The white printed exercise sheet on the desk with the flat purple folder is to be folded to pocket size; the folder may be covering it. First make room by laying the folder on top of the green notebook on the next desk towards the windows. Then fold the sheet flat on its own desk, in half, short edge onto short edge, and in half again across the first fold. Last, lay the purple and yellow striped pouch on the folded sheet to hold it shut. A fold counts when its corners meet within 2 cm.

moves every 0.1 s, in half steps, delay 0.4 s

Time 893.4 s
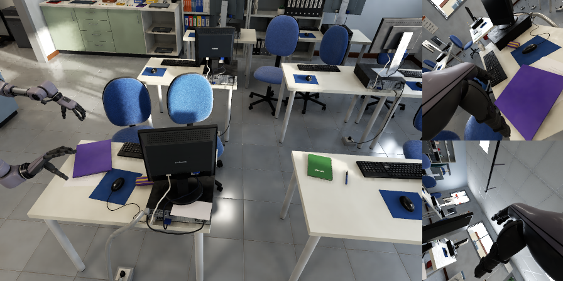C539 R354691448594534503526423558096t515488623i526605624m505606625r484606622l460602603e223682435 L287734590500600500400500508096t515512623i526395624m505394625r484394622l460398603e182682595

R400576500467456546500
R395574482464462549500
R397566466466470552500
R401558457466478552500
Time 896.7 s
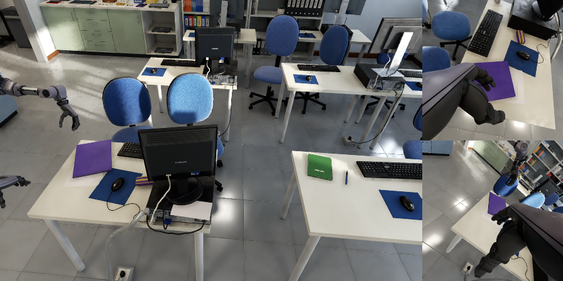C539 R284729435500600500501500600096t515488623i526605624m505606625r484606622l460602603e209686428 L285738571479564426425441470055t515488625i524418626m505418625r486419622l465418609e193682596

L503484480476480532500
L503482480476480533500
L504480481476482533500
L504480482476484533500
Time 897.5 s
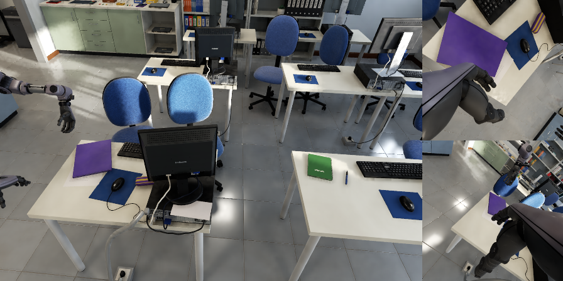C539 R284729435500600500501500600096t515488623i526605624m505606625r484606622l460602603e209686428 L286730561489521403472406483052t515486625i524420625m505420625r486420622l465419610e201681597

hold
hold
hold
B501503503
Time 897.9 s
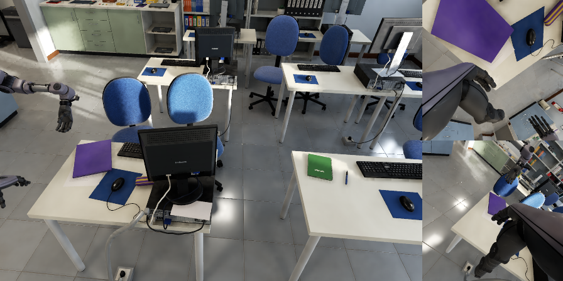C539 R284729435500600500501500600096t515488623i526605624m505606625r484606622l460602603e209686428 L287724557498502400498400498052t515486625i524420625m505420625r486420622l465419610e205681598

B506511510
B512524521
B518536533
B522546542
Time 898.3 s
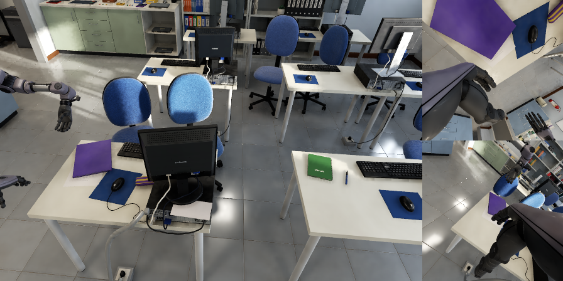C539 R284729435500600500501500600096t515488623i526605624m505606625r484606622l460602603e209686428 L287723556499500400500400500052t515486625i524420625m505420625r486420622l465419610e206680598

B524552547
B526556549
B526555549
B524552547
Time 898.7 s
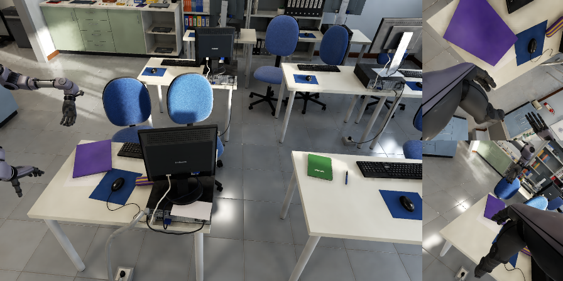C539 R295729455500600501494499600096t515488623i526605624m505606625r484606622l460602603e219686438 L290723575506500400500400500052t515486625i524420625m505420625r486420622l465419610e205680608

B521546542
B517537534
B513527525
B507515514
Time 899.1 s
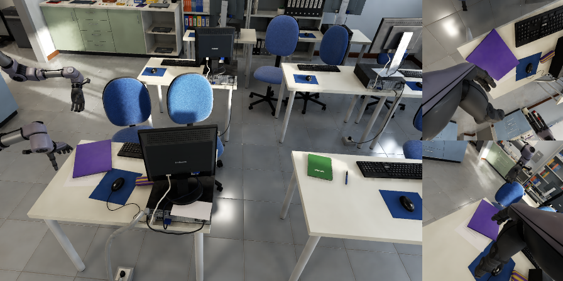C539 R313729496500600500479500598096t515488623i526605624m505606625r484606622l460602603e240686468 L290723615521500402500400500052t515486625i524420625m505420625r486420622l465419610e202680634

hold
hold
hold
R502500502500500500500
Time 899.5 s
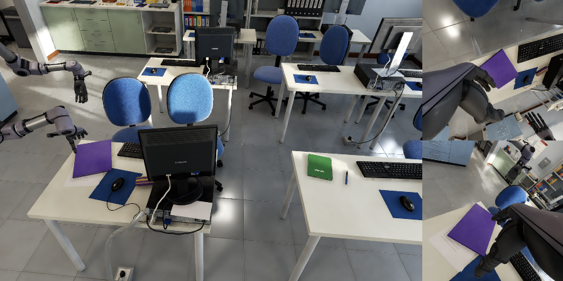C539 R321729523500600500470500595096t515488623i526605624m505606625r484606622l460602603e252686491 L287723639530500404500400500052t515486625i524420625m505420625r486420622l465419610e196680652

R500500502
hold
hold
hold
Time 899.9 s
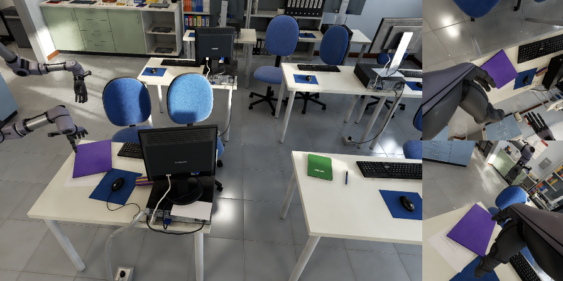C539 R321729523500600500470500595096t515488623i526605624m505606625r484606622l460602603e253686492 L286723639530500405500400500052t515486625i524420625m505420625r486420622l465419610e196680653

R500506500e500506500 L500506500e500506500
R500516500e500516500 L500516500e500516500
R500528500e500528500 L500528500e500528500
R500538500e500538500 L500538500e500538500
R500548500e500542500 L500548500e502544498
R500554500e500544502 L500554500e503546495
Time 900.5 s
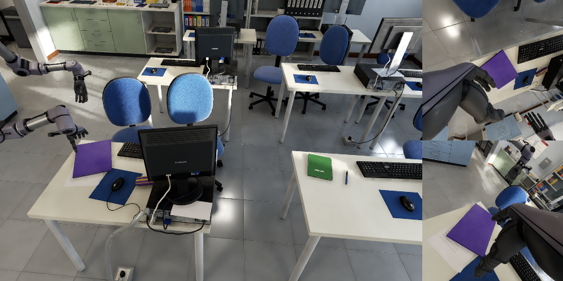C539 R321729523500600500470500595096t515488623i526605624m505606625r484606622l460602603e253687493 L286724639530500405500400500052t515486625i524420625m505420625r486420622l465419610e196681653

R500546500e500542502 L500548500e502544498
R500542500e500544500 L500542500e500544500
R500544500e500542500 L500542500e500542500
R500542500e500542500 L500542500e500542500
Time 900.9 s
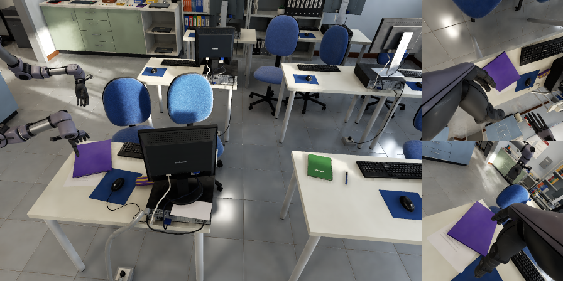C539 R321737523500600500470500595096t515488623i526605624m505606625r484606622l460602603e253694493 L286732639530500405500400500052t515486625i524420625m505420625r486420622l465419610e196688653

R500542500e500542500 L500542498e500542500
R500542500e500542500 L500542500e500542500
R500540500e500542500 L500540500e498542500
R500538500e500542500 L500538500e498540502
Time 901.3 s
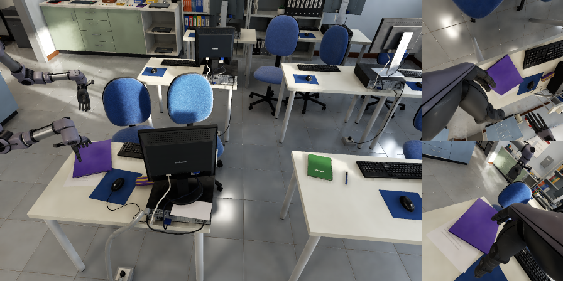C539 R321747523500600500470500595096t515488623i526605624m505606625r484606622l460602603e252703493 L286742639530500405500400500052t515486625i524420625m505420625r486420622l465419610e197698652

R500544500e500542500 L500544500e500544500
R500542500e500540500 L500542500e500542500
R500540500e500540500 L500540500e500540500
R500540500e500542500 L500540500e498542502
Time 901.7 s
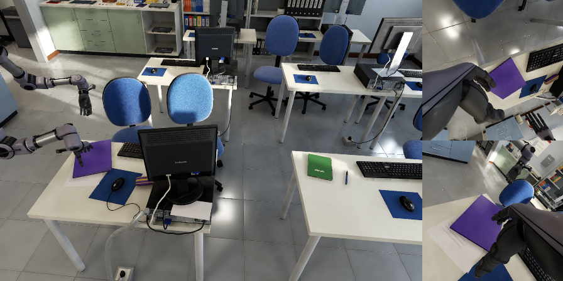C539 R321756523500600500470500595096t515488623i526605624m505606625r484606622l460602603e252712493 L287751639530500405500400500052t515486625i524420625m505420625r486420622l465419610e197707652

R500540500e500542500 L500540500e498542502
R500540500e500542500 L500540500e498542502
R500534500e500542498 L500534500e497540503
R500522500e500532498 L500522500e495530505
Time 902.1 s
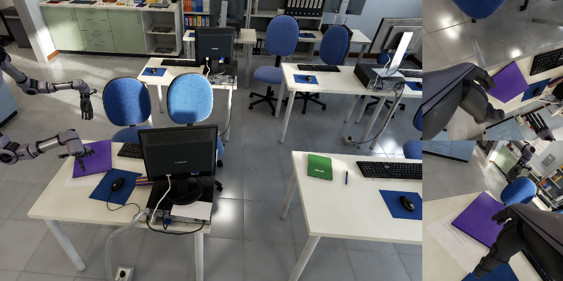C539 R321765523500600500470500595096t515488623i526605624m505606625r484606622l460602603e252721493 L287760639530500405500400500052t515486625i524420625m505420625r486420622l465419610e197716652

Re500516498 L500510500e497516503
hold
hold
hold
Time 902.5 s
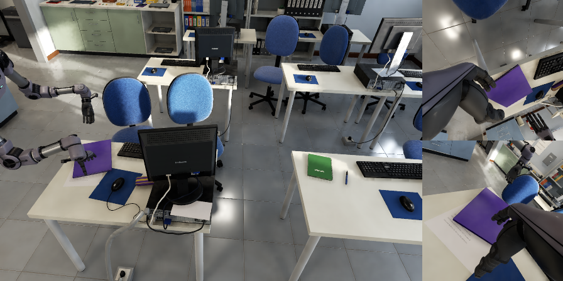C539 R321774523500600500470500595096t515488623i526605624m505606625r484606622l460602603e253731493 L286768639530500405500400500052t515486625i524420625m505420625r486420622l465419610e196725653

R500502500
R500504500t500501500i500499500m500499500r500499500l500499500 L500504500
R498520500t500504501i500496501m500495500r500496500l501497502 L501536496
R497544497t500507501i499493501m500492500r501492500l501495503 L499578494
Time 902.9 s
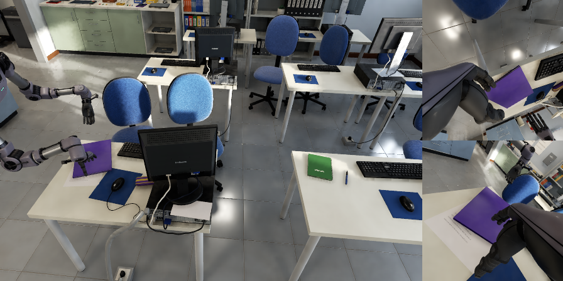C539 R321775523500600500470500595096t515488623i526605624m505606625r484606622l460602603e253733493 L287770639530500405500400500052t515486625i524420625m505420625r486420622l465419610e196727653

R497556495t500509501i499491501m500490500r501490500l502493504 L498600489
R497556497t500511500i499490500m500490500r501490500l502493503 L499602487
R498556500t500511500i499490500m500489500r501490500l502493503 L501598486
R498554500t500511500i499490500m500489500r501490500l502492502 L504582481
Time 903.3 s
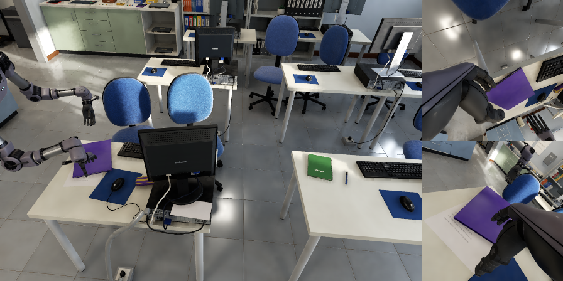C539 R321778523500600500470500595096t515490624i526603625m505603625r484603622l461600604e252733493 L287775639530500405500400500052t515486625i524420625m505420625r486420622l465419610e197728652

R498552500t500511500i499490500m500489500r501489500l502491502 L507560469
R498548500t500506500i499490500m500490500r501490500 L509538459
R500530498t500504500i500496500m500495500r500495500l501495500 L507520469
R500512500t500503500i500496500m500496500r500496500
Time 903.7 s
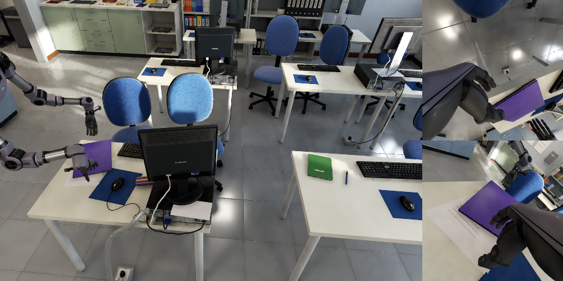C539 R320790522500600500470500595071t515504624i524589626m505590625r485590622l463591608e252733494 L287796636530499404500400501052t515486625i524420625m505420625r486420622l465419610e208730644

Rt500504500r500498500l501497500
Rt500501500m500499500l501497500
Rt500508499i500495499m500497499
Rt500501500i500500499m500501500l500499500
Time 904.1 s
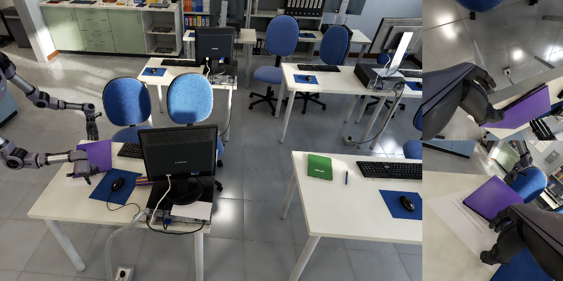C539 R320798522500600500470500595052t515512624i523580626m505579625r486580622l465582610e253733496 L288803629530500405500400500052t515486625i524420625m505420625r486420622l465419610e215731639

R500504500i500501500m500501500
R500510500
R500512500
R500512500
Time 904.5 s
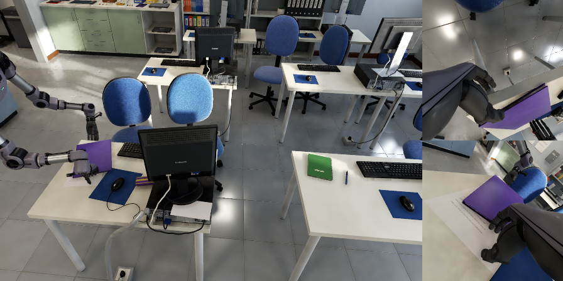C539 R320798522500600500470500595043t515517624i523575625m505577625r486578622l465578610e253733496 L288803629530500405500400500052t515486625i524420625m505420625r486420622l465419610e215732638

R500512500
R500500500t499500500
R498500500
hold
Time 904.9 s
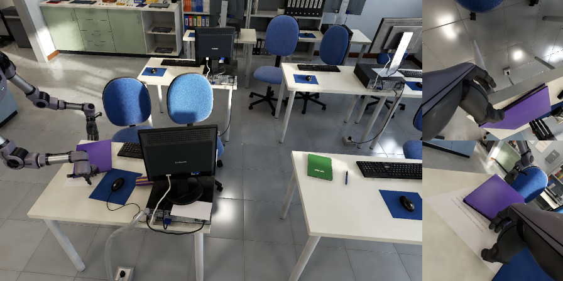C539 R320800522500600500470500595047t515516624i523578625m505578625r486578622l465579610e253733496 L288803629530500405500400500052t515486625i524420625m505420625r486420622l465419610e215732638

hold
hold
hold
R496498507
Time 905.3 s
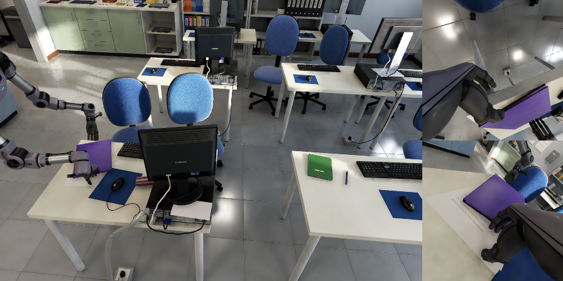C539 R320800522500600500470500595047t515516624i523578625m505578625r486578622l465579610e254733496 L288803629530500405500400500052t515486625i524420625m505420625r486420622l465419610e215732638

R494496517498500500500
R489498539
R483500556m500500501
R481502563
R481502565m500502501
R479502565
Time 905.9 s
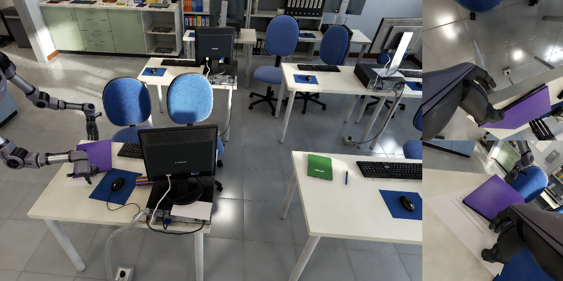C539 R319800524500600500470500595046t515516624i523578625m505577625r486578622l465579610e253733497 L288803629530500405500400500052t515486625i524420625m505420625r486420622l465419610e215732638

R479502563m500503500
R484500554
R488500544
R494500525
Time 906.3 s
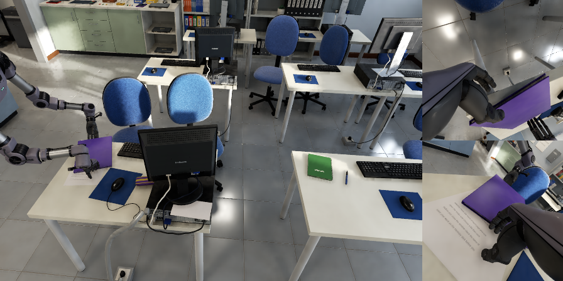C539 R316800536500600499470501595046t515516624i523578625m505576626r486578622l465579610e249734507 L288803629530500405500400500052t515486625i524420625m505420625r486420622l465419610e215731638

hold
R500500500
hold
R500498500 Lt500498500i500502500m500502500r500502500l500501500
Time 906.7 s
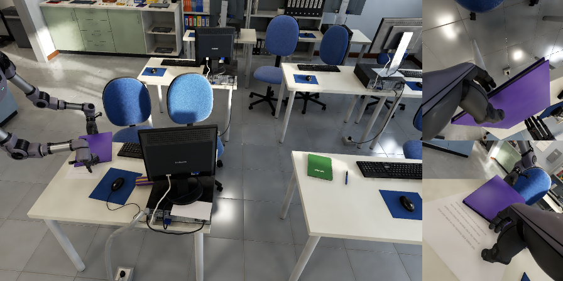C539 R312800548500600499470501595047t515516624i523578625m505578625r486578622l465579610e246734516 L288803629530500405500400500052t515486625i524420625m505420625r486420622l465419610e215732638

R501484496m500499500 Lt500495500i500505500m500505500r500505500l501504500
R502468492 L500498500
R502460490 Lt500495500i500505500m500505500r500505500l501504500
R502460490 L500498500t500496500i500505500m500505500r500505500l501504500
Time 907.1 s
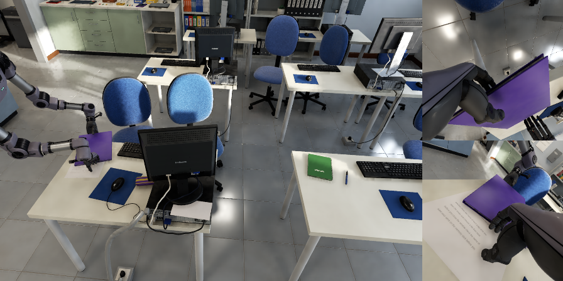C539 R312800549500600499470501595047t515516624i523578625m505578625r486578622l465579610e245734517 L288803629530500405500400500052t515486625i524420625m505420625r486420622l465419610e215732638

R502460492 L500498500t500496500i500505500m500505500r500505500l501504500
R502460492 L500498500t500496500i500505500m500505500r500505500l501504500
R502460492 L500498500t500495500i500505500m500505500r500505500l501504500
R504464493 L500498500t500495500i500505500m500505500r500505500l501504500
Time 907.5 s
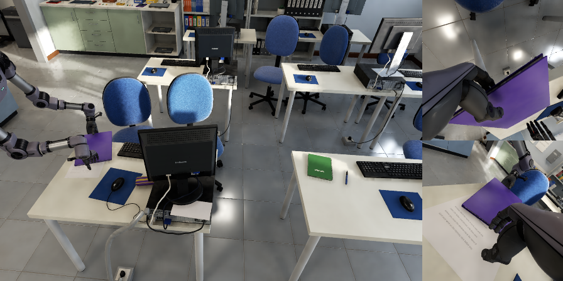C539 R312794547500600499470501595047t515516624i523578625m505578625r486578622l465579610e244734516 L288803629530500405500400500042t515482625i523425625m505425625r487425622l466423610e214732638

R503476495 Lt500495500i500505500m500505500r500505500l501505500
R500492498 Lt500495500i499505500m500505500r500505500l501505500
Lt500495500i499505500m500505500r500505500l501505500
Lt500495500i499506500m500505500r500505500l501506500
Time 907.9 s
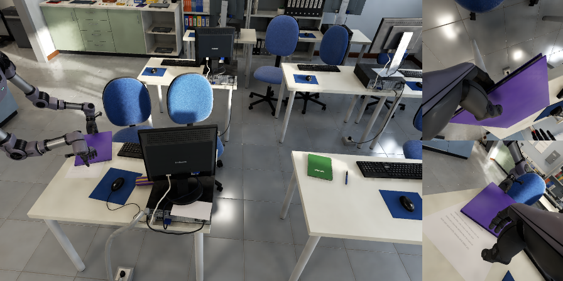C539 R312785546500600499470501595047t515516624i523578625m505578625r486578622l465579610e244735515 L288802629530500405500400500030t515477625i522431625m505431625r487431622l467428610e214732638

Lt500495500i499506500m500505500r500505500l501506500
Lt500494500i499506500m500505500r500505500l501506500
Lt500494500i499506500m500505500r500505500l501506500
Lt500493498i500505498m500502499r501506500l501507500
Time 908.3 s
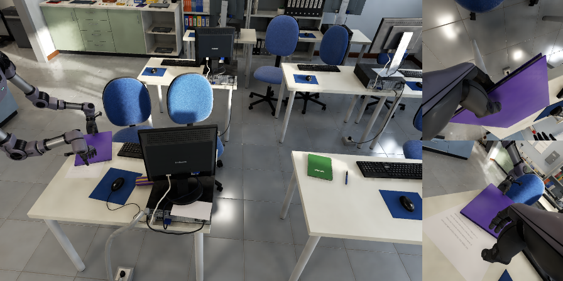C539 R313782545500600499470501595047t515516624i523578625m505578625r486578622l465579610e244735514 L288802629530500405500400500017t515470625i522438626m505439625r488438622l468435610e214732638

L500498500t502477491i499512495m500505497r500504498
Lt505464481i499518491m500508495r500506497
Lt505460478i498521490m500510495r501507497l500504499
R501494496 L500498500498500500500t506460478i498522489m500511495r500506498l500505498
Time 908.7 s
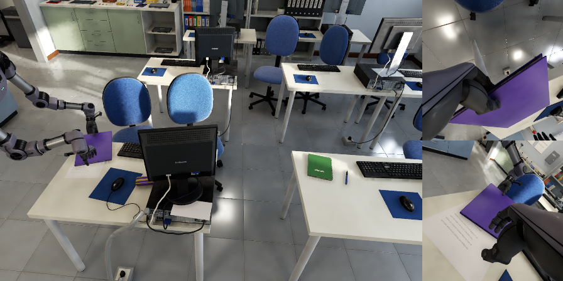C539 R313782545500600499470501595047t515516624i523578625m505578625r486578622l465579610e244735514 L288802629530500405500400500009t515467625i521443626m505442626r488443622l470442610e214732638

R508468475 L500480500490500498500t506461479
R515442452 L500460500482500496500l500504499
R517430444 L500450500481500496500l499501500
R511436451500502500500 L500448500482500496500
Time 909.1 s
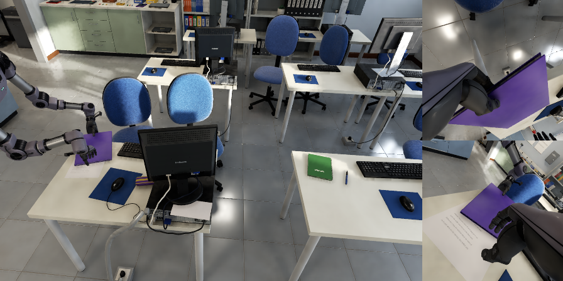C539 R313782545500600499470501595047t515516624i523578625m505578625r486578622l465579610e244735514 L288802629530500404500400500006t515465624i521444625m505444625r488444622l470445610e214732638

R507444459500514500500 L500446502488500497500i498522490m500509496l500501500
R506454466502528502500 L500446500
R502458472502534502500 L500444500496500499500
R500456473500536500500 L500440498
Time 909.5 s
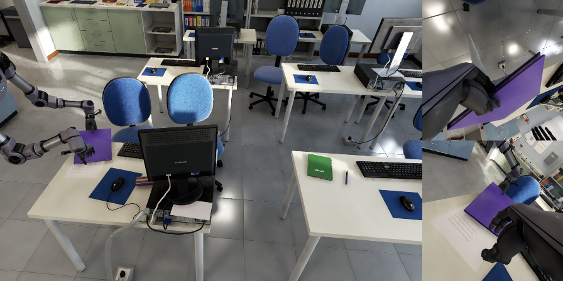C539 R315770536501600499470501595047t515516624i523578625m505578625r486578622l465579610e247735507 L288794629530489405497401511006t516465625i521444625m505445624r489446621l471448609e211731641

R500454473500536500500 L500440500
R500456473502536500500 L499440496
R502458472502536500500 L499444487
R500460471500534500500 L499446479
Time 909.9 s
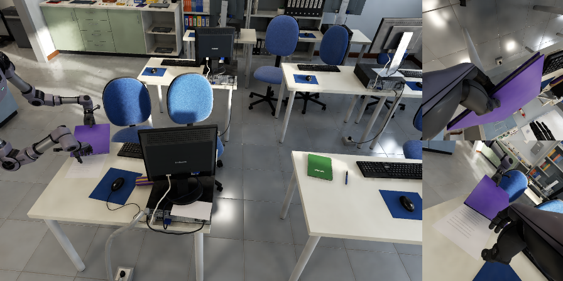C539 R316760529500600500490500599047t515516624i523578625m505578625r486578622l465579610e247735495 L288781629530486406496401514006t516465625i521444625m505445624r489446621l471449609e204731644

R502462474500534500500 L497444467498504498500
R501470476502534500500 L496448454498508500500
R504470474500536500500 L497450442496510499500
R504470472500536500500 L496452436496508499500
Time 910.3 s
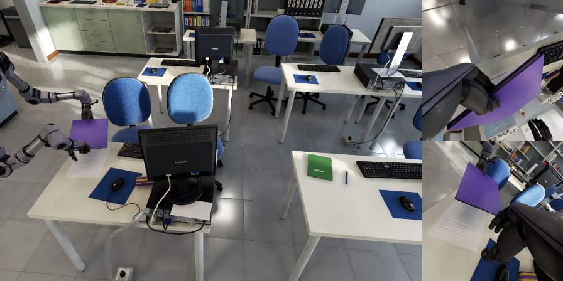C539 R317751523500600500514500599047t515516624i523578625m505578625r486578622l465579610e244734484 L288770628530486406496401514006t516465625i521444625m505445624r489446621l471449609e197730647

R504472474500536500500 L494454435498508500500
R504472472500536500500 L494452435498508500500
R504472472500536500500 L494452435498508500500
R504472472500534500500 L497452434497508497500
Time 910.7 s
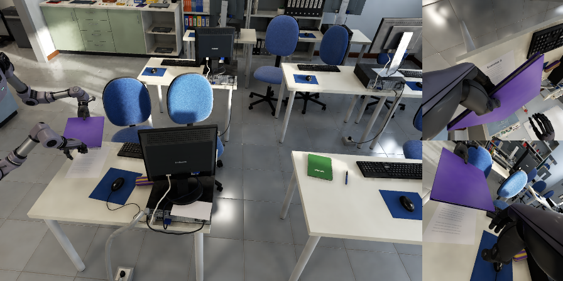C539 R317743517500600500542500591047t515516624i523578625m505578625r486578622l465579610e241732473 L287758617525485404497401514006t516465625i521444625m505445624r489446621l471449609e194731644

R504472474500534500500 L495452433497508497500
R504472474500534500500 L495456439498508500500
R504484484500520500500 L498474465
R501494496
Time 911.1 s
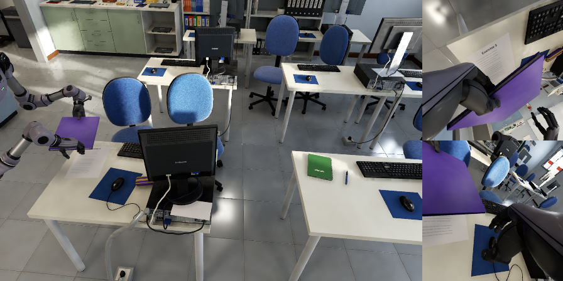C539 R318737511500600501565500576047t515516624i523578625m505578625r486578622l465579610e240729465 L286748603520486403498401514006t516465625i521444625m505445624r489446621l471449609e194735635

R500500502 L500498500
hold
L500500498496502499500
B502500500
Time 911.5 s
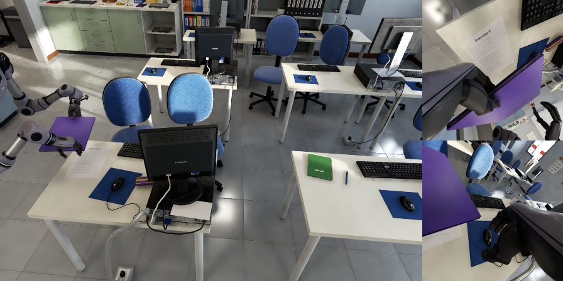C539 R319732507500600501578500563047t515516624i523578625m505578625r486578622l465579610e239726460 L285740592516485402498401514006t516465625i521444625m505445624r489446621l471449609e197737623

B505501499
B508502499
B512502499
B515502498
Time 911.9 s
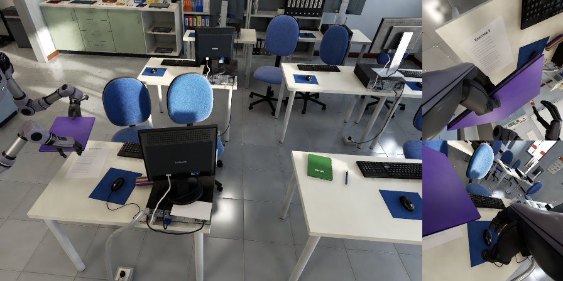C539 R319732507500600501578500563047t515516624i523578625m505578625r486578622l465579610e239726460 L285740592515484402498401515006t516465625i521444625m505445624r489446621l471449609e197737623

B519503497
B522504497
B526505497
B529505497
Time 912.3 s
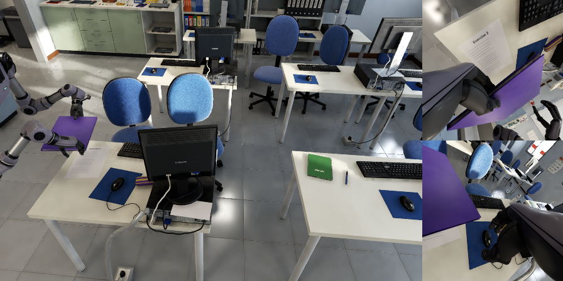C539 R322732508500600501578500563047t515516624i523578625m505578625r486578622l465579610e242726461 L289741594515484402498401515006t516465625i521444625m505445624r489446621l471449609e200737625

Lt504460478m500508497l500501500 B532506496
B534506496
R500500500500502500500 B537507495
R500500500 B541507495
